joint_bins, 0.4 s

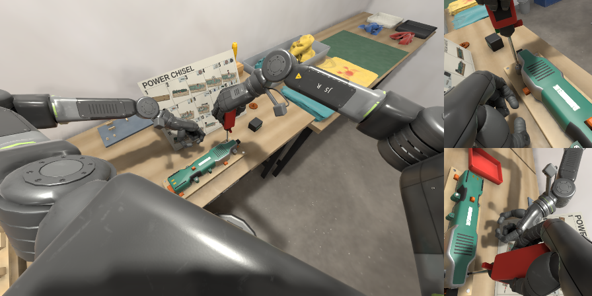R joints 87 4 -87 78 -66 59 115, 396 175 198, 16 20 -97, -61 79 6, 29, tips 5 23 124, 22 65 125, 5 70 125, -12 63 122, -28 61 108. L joints 55 87 -83 118 113 -33 -20, 313 280 72, -24 -33 -91, -82 58 0, 6, tips 17 -32 106, 18 -62 108, 6 -43 74, -10 -40 66, -22 -39 60. Torso joints 368. Base. Head 26 57. Camera 55 33 587, 48 23 -84, 43 -90 0

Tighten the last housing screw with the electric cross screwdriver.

128 128 128 128 128 128 128 38 128 128 128 128 128 128 128 128 128 128 127 128 128 128 128 128 128 128 128 128 128 128 15 128 128 128 128 128 128 128 128 128 128 128 128 128 128 128 128 128 128 128 128 128
